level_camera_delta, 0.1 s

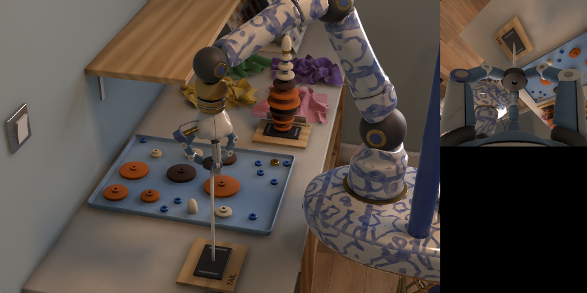R -24 882 1310, 0 100 0, -20 0 98, 37, tips 0 -25 132, 24 14 132, -23 14 132. Base. Camera 1184, 0 54 84, 100 1 0

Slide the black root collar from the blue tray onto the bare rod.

R500505500500500500485t500507497i489495495m510494495
